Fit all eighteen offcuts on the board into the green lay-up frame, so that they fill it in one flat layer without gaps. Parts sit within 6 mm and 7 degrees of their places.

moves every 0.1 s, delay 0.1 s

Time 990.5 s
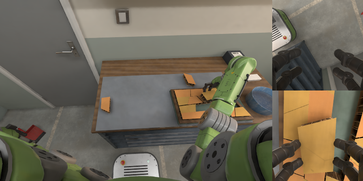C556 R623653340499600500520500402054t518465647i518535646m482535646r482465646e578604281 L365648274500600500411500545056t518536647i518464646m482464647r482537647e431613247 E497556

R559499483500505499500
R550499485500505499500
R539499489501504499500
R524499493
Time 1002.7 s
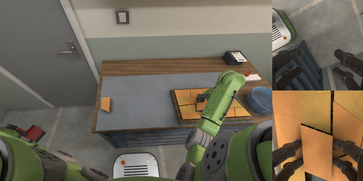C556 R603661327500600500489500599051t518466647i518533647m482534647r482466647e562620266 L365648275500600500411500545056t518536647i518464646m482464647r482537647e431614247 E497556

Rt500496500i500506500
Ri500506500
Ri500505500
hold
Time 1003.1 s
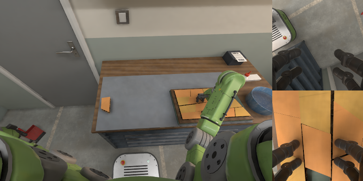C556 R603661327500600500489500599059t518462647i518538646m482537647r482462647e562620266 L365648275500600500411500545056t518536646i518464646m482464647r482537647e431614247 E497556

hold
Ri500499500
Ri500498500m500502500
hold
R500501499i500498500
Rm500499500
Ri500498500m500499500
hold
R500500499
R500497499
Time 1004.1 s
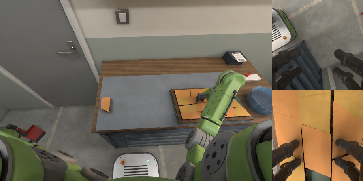C556 R603661327500600500489500599060t518462647i518538646m482538647r482461646e562620266 L365648275500600500411500545056t518536647i518464646m482464647r482537647e431614247 E497556

R500493499t500497500i500501500m500503500r500496500
R498491499500499501500t500496500i500503500r500497500
R494493500500498501500t500497500i500504500e497492499 Le500501500
R483496501500495500500
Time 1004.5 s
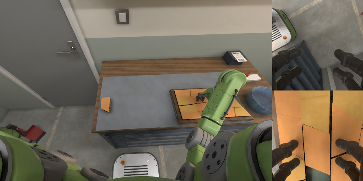C556 R602658327500600500487500599065t518459647i518540646m482541647r482459647e561618266 L365649275500600500411500545056t518536647i518464646m482464647r482537647e431614247 E497556

R470498502500491500500
R456499504500487500500
R446499506500485500500
R439500506500483500500
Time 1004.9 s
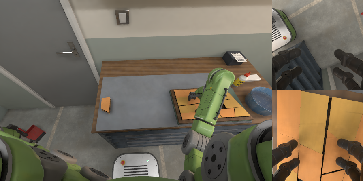C556 R585658329501600500471500596067t518459647i518541646m482541647r482459647e555619262 L365649275500600500411500545056t518536646i518464646m482464647r482537647e431614247 E497556

R436499506500482501500
R436499506500482501500
R436500506500482501500
R436500504500481501500
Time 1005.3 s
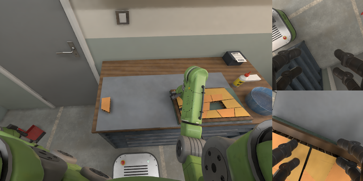C556 R559658332501600500447501585067t518459647i518541646m482541647r482459647e549620260 L365649275500600500411500545056t518536647i518464646m482464647r482537647e431614247 E497556

R436500502500481501500
R436500501500482502500
R435499500500482502500
R435499500500482501500
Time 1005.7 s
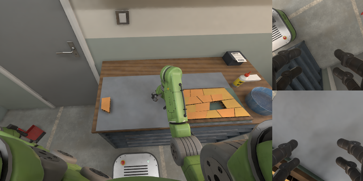C556 R532658333501600500427501568067t518459647i518541646m482541647r482459647e544620262 L365649275500600500411500545056t518536646i518464646m482464647r482537647e431614247 E497556

R435499500500482501500
R436500499500481502500
R436499499501481502500
R436499500501482501500
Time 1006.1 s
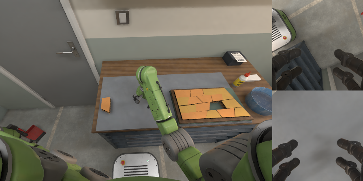C556 R505658333501600500411501546067t518459647i518541646m482541647r482459647e536620268 L365649275500600500411500545056t518536647i518464646m482464647r482537647e431614247 E497556

R436499500500482501500
R436498499500482502500
R436498499500481502500
R436499500500481501500
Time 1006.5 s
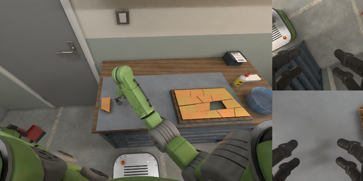C556 R481658334501600500403501524067t518459647i518541646m482541647r482458647e526619274 L365649274500600500411500545056t518536646i518464646m482464647r482537647e431614247 E497556

R437499500501482501500
R444498500501484502500
R453498500501487502500
R468500500501491502500
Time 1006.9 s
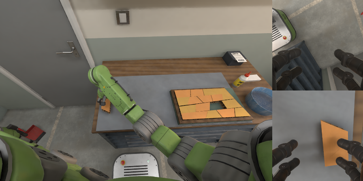C556 R454659334501600499400501498067t518459647i518541646m482541647r482458647e508613282 L365649274500600500411500545056t518536647i518464646m482464647r482537647e432614247 E497556

R481502500501494502500
R492504500
R498504500
R501503499
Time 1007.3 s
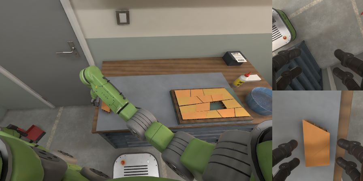C556 R448660334500600500400500492067t518459647i518541646m482541647r482458647e505612283 L365649274500600500411500545056t518536646i518464646m482464647r482537647e432614247 E497556

hold
R501500499500500500500
hold
hold
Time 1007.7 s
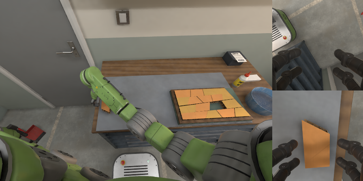C556 R448661334500600500400500492067t518459647i518541646m482541647r482458647e505612283 L365649274500600500411500545056t518536646i518464646m482464647r482537647e432614247 E497556

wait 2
R502498500
hold
R502498499
hold
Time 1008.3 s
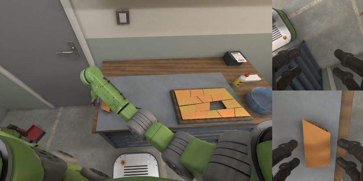C556 R449661334500600500400500492067t518459647i518541646m482541647r482458647e505612283 L365649274500600500411500545056t518536646i518464646m482464647r482537647e432614247 E497556

hold
hold
R501504499
R502508499
R502512499
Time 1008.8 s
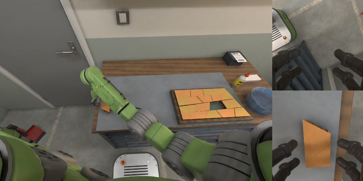C556 R449662334500600500400500492067t518459647i518541646m482541647r482458647e505613283 L365649274500600500411500545056t518536647i518464646m482464647r482537647e432614247 E497556

R502514499t500503500i500497500m500497500r500503500
R501512498i500496500m500496500r500504500
R501507499t500507499i500490499m500490499r500510499
R501503499t500501500i500499500m500499500r500501500
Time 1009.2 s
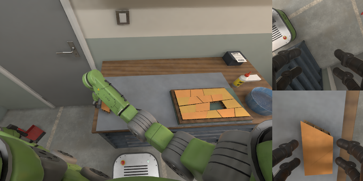C556 R449667334500600500400500492062t518461647i518539646m482538647r482461647e505615282 L365649274500600500411500545056t518536646i518464646m482464647r482537647e432614247 E497556

Rt500501500i500501500m500501500r500499500
Rt500499500
Rt500503500i500497500m500497500r500503500
Rt500505500i500495500m500495500r500505500
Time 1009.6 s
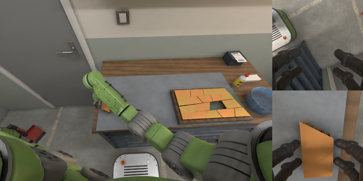C556 R449668334500600500400500492058t518464646i518537646m482537646r482463646e505615282 L365649274500600500411500545056t518536646i518464646m482464647r482537647e432614247 E497556

hold
Rt500505500i500495500m500500501r500505500
Rt500503500i500496500m500496500
Rt500506499i500491499m500489498r500509499
R501500499t500509498i500485497m500483496r500513497
Rm500485497
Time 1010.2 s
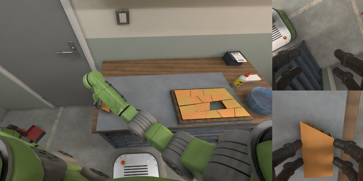C556 R449668334500600500400500492050t518468647i518533646m482534646r482467646e505615282 L365649274500600500411500545056t518536647i518464646m482464647r482537647e432614247 E497556

Rr500513497
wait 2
R501493499
R501484499
R501472499
R503465499
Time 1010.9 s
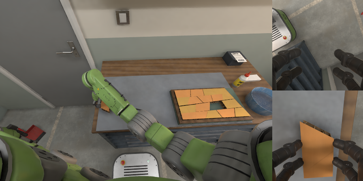C556 R449662334500600500400500492050t518468647i518533646m482534646r482467646e505613283 L365649274500600500411500545056t518536647i518464646m482464647r482537647e432614247 E497556

R510471499500502500500
R520484499500504500500
R535494499500508500500
R548498499499512500500
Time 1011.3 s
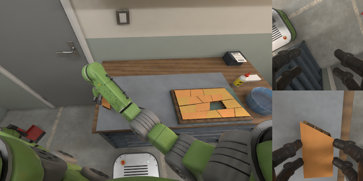C556 R454654334499600501400499496050t518468647i518533646m482534646r482467646e507611282 L365649274500600500411500545056t518536646i518464646m482464647r482537647e432614247 E497556

R560500499499515499500
R566500499499516499500
R568500499500516499500
R568500499500517499500
